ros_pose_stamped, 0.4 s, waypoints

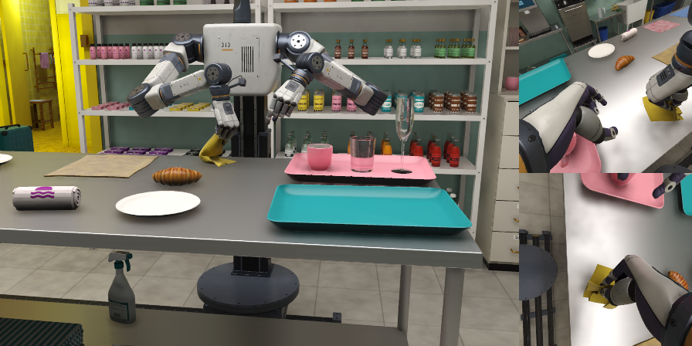R 427 3 972, -29 -39 -88, 53 70 -48, 0, tips 10 41 123, 17 51 125, 7 45 63, -10 43 56, -22 42 51. L 470 176 1052, -7 -41 -91, -98 17 0, 32, tips 15 -14 124, 15 -79 125, 6 -44 74, -10 -40 66, -22 -39 60. Base. Camera 2134 417 1288, -96 -16 -24, -17 99 -1
right_pose: {position: {x: 0.4271, y: 0.0029, z: 0.9719}, orientation: {x: -0.308, y: -0.918, z: 0.237, w: 0.077}}
right_gripper: {position: 0.0000}
right_thumb: {thumb_x: 0.0099, thumb_y: 0.0410, thumb_z: 0.1235}
right_index: {index_x: 0.0169, index_y: 0.0506, index_z: 0.1254}
right_middle: {middle_x: 0.0067, middle_y: 0.0447, middle_z: 0.0628}
right_ring: {ring_x: -0.0098, ring_y: 0.0435, ring_z: 0.0555}
right_little: {little_x: -0.0221, little_y: 0.0417, little_z: 0.0509}
left_pose: {position: {x: 0.4701, y: 0.1762, z: 1.0523}, orientation: {x: 0.628, y: -0.748, z: 0.137, w: 0.165}}
left_gripper: {position: 0.0325}
left_thumb: {thumb_x: 0.0149, thumb_y: -0.0140, thumb_z: 0.1243}
left_index: {index_x: 0.0152, index_y: -0.0792, index_z: 0.1253}
left_middle: {middle_x: 0.0062, middle_y: -0.0438, middle_z: 0.0741}
left_ring: {ring_x: -0.0102, ring_y: -0.0404, ring_z: 0.0661}
left_little: {little_x: -0.0217, little_y: -0.0392, little_z: 0.0598}
base: {forward: 0.0000, left: 0.0000, turn_left: 0.000}

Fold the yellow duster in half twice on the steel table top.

right_pose: {position: {x: 0.4433, y: 0.0087, z: 0.9483}, orientation: {x: -0.271, y: -0.921, z: 0.269, w: 0.074}}
right_thumb: {thumb_x: 0.0202, thumb_y: 0.0753, thumb_z: 0.1047}
right_index: {index_x: 0.0249, index_y: 0.0142, index_z: 0.1026}
right_middle: {middle_x: 0.0067, middle_y: 0.0447, middle_z: 0.0627}
right_ring: {ring_x: -0.0099, ring_y: 0.0437, ring_z: 0.0554}
right_little: {little_x: -0.0215, little_y: 0.0412, little_z: 0.0516}
left_pose: {position: {x: 0.4701, y: 0.1762, z: 1.0521}, orientation: {x: 0.628, y: -0.748, z: 0.138, w: 0.165}}
left_gripper: {position: 0.0328}
left_thumb: {thumb_x: 0.0153, thumb_y: -0.0138, thumb_z: 0.1245}
left_index: {index_x: 0.0156, index_y: -0.0800, index_z: 0.1258}
left_middle: {middle_x: 0.0062, middle_y: -0.0438, middle_z: 0.0742}
left_ring: {ring_x: -0.0103, ring_y: -0.0409, ring_z: 0.0660}
left_little: {little_x: -0.0215, little_y: -0.0393, little_z: 0.0599}
base: {forward: 0.0000, left: -0.0002, turn_left: 0.000}
